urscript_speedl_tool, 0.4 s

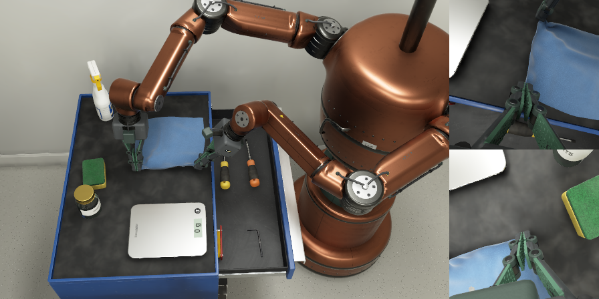R -244 1235 832, 1 98 -21, -100 1 -1, 2. L -48 1235 838, -53 85 -2, -5 0 100, 1. Camera 1369, 2 81 59, 100 -2 0

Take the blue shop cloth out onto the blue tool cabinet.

speedl(in_tool([0.000, -0.002, 0.002, 0.00, 0.00, 0.00]), a=5) # right
rq_move(255) # right
speedl(in_tool([0.000, -0.002, 0.000, 0.00, 0.00, 0.00]), a=5) # left
rq_move(255) # left
